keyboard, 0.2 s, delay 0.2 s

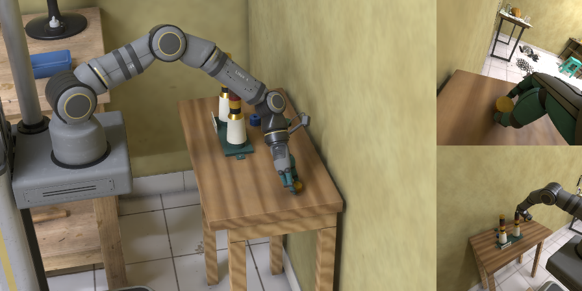R 145 1116 1478, 36 93 -9, -23 -1 -97, 16, tips 13 19 105, 12 58 106, 6 37 56. Base. Camera 1129, -2 55 83, 100 5 0

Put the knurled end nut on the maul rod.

> a2 r21 w2 q1 x15 middle 0 1 -1
